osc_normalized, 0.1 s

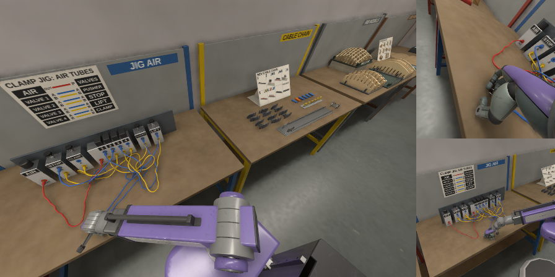R 491 414 -4, -8 4 -100, 87 49 -5, 6, tips 18 30 104, 18 65 104, 6 37 87, -8 31 79, -18 32 71. Base. Camera 15 120 838, 51 -45 -73, -66 -75 0

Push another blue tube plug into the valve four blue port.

[0.007, -0.009, 0.001, 0.000, 0.000, 0.000, 0.85, 0.000, 0.000, 0.000, 0.000, 0.000, 0.000, 0.000, 0.000, 0.000, 0.000, 0.000, 0.000, 0.000, 0.000, 0.000, 0.000, 0.000, 0.000]
